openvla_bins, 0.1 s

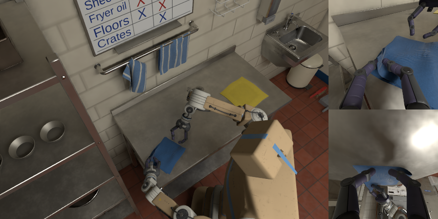R 79 191 1554, -31 85 42, 81 47 -35, 29, tips 0 -26 144, 0 19 144. L -65 292 1493, 4 -50 86, 100 1 -4, 0, tips 0 6 146, 0 -9 149. Camera 2299, -3 -56 -83

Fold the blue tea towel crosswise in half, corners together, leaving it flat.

127 129 128 128 128 128 92 128 128 128 128 128 128 128 128 128 128 128 128 0 128 128 128 128 128 128
